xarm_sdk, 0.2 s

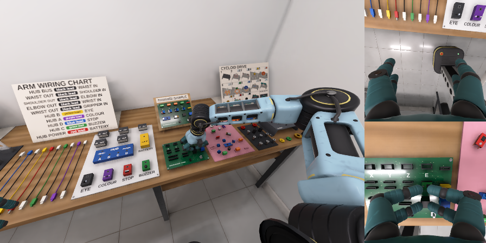R 470 -214 832, 21 -1 -98, -8 -100 0, 6, tips 19 -11 109, 19 11 109, -19 12 111, -19 -12 111. L 333 359 991, 0 0 -100, 0 -100 0, 112, tips 19 66 131, 19 -66 131, -19 -66 131, -19 66 131. Base. Camera 131 -30 1301, 72 -27 -63, -35 -94 0
right.set_servo_cartesian([470.3, -213.5, 832.1, -179.9, -11.9, -4.4])
right.set_gripper_position(44)
right.move_thumb(18.6, -11.1, 109.1)
right.move_index(18.6, 10.8, 109.2)
right.move_middle(-18.6, 12.1, 110.7)
right.move_ring(-18.6, -12.2, 110.7)
left.set_servo_cartesian([332.7, 359.4, 991.1, -180.0, 0.1, 0.0])
left.set_gripper_position(850)
left.move_thumb(18.6, 66.1, 131.0)
left.move_index(18.6, -66.1, 131.0)
left.move_middle(-18.6, -66.1, 131.0)
left.move_ring(-18.6, 66.1, 131.0)
base.move(0.0, 0.0, 0.0)

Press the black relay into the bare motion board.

right.set_servo_cartesian([470.7, -213.4, 829.1, -179.8, -12.1, -4.4])
right.set_gripper_position(172)
right.move_thumb(18.6, -20.1, 109.1)
right.move_index(18.6, 20.8, 109.2)
right.move_middle(-18.6, 16.0, 108.2)
right.move_ring(-18.6, -16.3, 107.1)
left.set_servo_cartesian([333.4, 359.5, 990.8, -180.0, 0.1, 0.0])
